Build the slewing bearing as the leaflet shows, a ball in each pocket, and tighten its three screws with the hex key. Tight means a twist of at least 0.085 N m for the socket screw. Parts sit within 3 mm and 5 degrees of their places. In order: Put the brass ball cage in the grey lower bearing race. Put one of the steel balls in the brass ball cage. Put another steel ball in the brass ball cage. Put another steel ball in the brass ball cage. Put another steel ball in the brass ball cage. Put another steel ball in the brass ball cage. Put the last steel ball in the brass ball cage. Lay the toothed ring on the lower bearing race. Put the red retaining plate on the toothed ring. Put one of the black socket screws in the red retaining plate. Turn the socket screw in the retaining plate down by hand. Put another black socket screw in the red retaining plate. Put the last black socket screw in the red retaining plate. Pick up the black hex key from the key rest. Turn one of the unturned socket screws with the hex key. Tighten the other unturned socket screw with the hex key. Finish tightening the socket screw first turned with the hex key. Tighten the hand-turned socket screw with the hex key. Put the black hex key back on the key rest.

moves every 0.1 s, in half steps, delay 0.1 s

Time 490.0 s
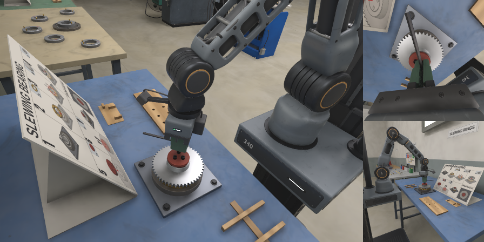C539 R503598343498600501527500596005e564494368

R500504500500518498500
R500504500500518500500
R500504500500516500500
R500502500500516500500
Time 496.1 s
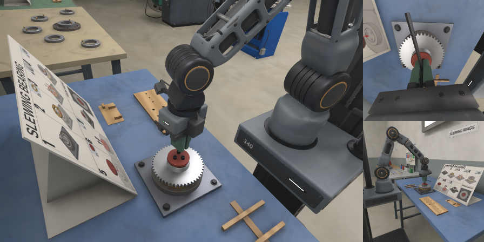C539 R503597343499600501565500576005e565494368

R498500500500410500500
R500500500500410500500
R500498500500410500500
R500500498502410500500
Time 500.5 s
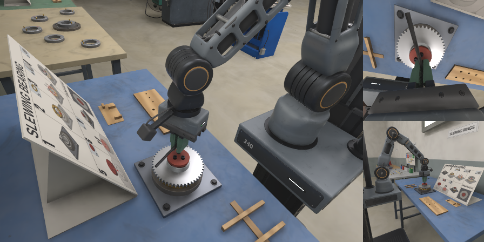C539 R503597343499600499416500554005e564494368

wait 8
R500498500
R500496500
R500494500
R500492500
R500492500
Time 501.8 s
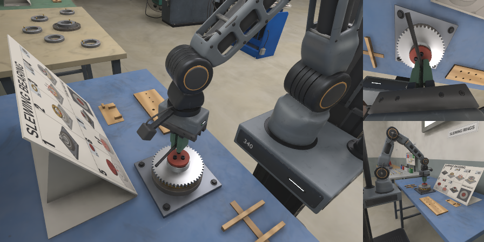C539 R503597343500600499416500554005e565494368

hold
hold
hold
R500500500500482500500
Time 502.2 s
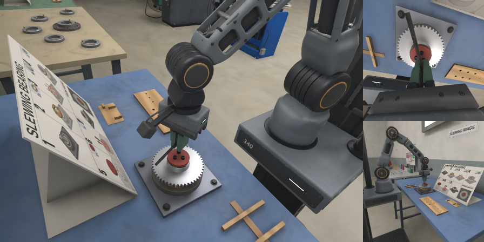C539 R503596343500600499416500554005e565494369

R500500500500450500500
R498500500500428500500
R498500500500420500500
R500500500500436500500
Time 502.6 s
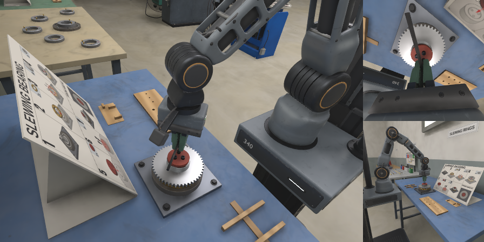C539 R503596343500600499402500519005e565494369

R500500500500468500500
hold
R500500500
hold
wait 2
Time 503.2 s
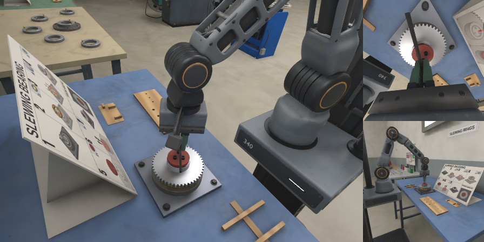C539 R503596343500600499400500498005e565494369

hold
hold
R502502500
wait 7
R498498500
hold
hold
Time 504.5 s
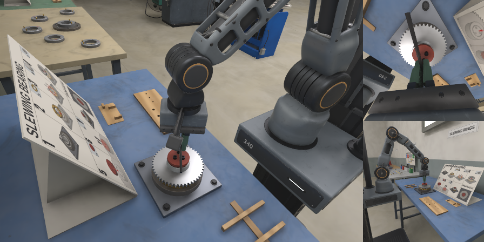C539 R503596343500600499400500498005e565494369

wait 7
R500502502
R500504502
R500506500
R500506500
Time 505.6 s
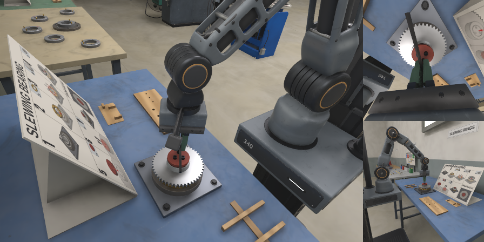C539 R503596343500600499400500498005e565494368

R500506500
R500504500
R500504500
R500504500
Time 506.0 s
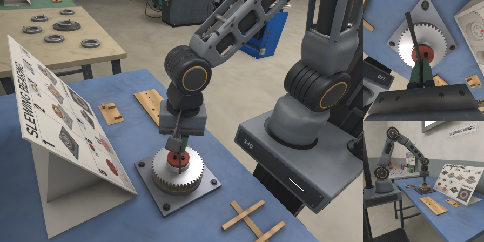C539 R503597343500600499400500498005e564494368

hold
hold
R500502500
R500504500
R500504500
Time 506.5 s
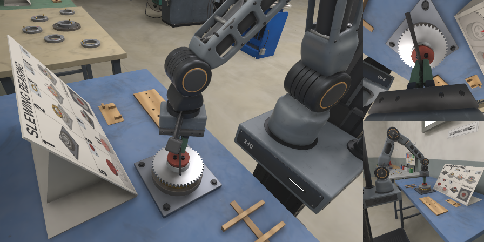C539 R503598343500600499400500498005e564494368

R498506500
hold
R498504500
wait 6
R500502500
hold
R500500500
R500500500500502500500
R500500500500506500500
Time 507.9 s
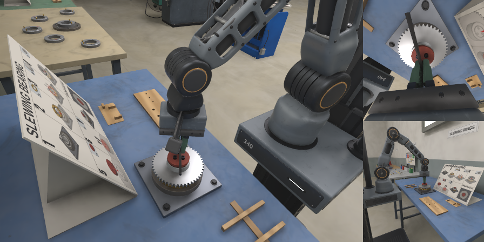C539 R503598343500600499400500498005e564494368

R498500500500510500500
R498500500500512500500
R500502500500512502500
R500502500500512502500
